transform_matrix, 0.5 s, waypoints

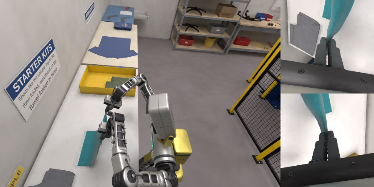R 420 -217 1156, 44 -1 -90, 90 -1 44, 4. L 421 -5 1155, 44 -1 -90, -90 0 -44, 5. Base. Camera 295 496 2010, -9 -72 -68, -99 3 11
right matrix: 0.009 0.898 0.440 0.420 1.000 -0.006 -0.008 -0.217 -0.005 0.440 -0.898 1.156; gripper: 0.004
left matrix: -0.004 -0.900 0.435 0.421 -1.000 0.002 -0.006 -0.005 0.004 -0.435 -0.900 1.155; gripper: 0.005
base: 0.000 0.000 0.000

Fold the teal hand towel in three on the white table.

right matrix: 0.007 0.959 0.284 0.369 1.000 -0.005 -0.009 -0.216 -0.007 0.284 -0.959 1.117; gripper: 0.001
left matrix: -0.002 -0.961 0.276 0.370 -1.000 0.001 -0.005 -0.004 0.005 -0.276 -0.961 1.117; gripper: 0.007
base: 0.000 0.000 0.001
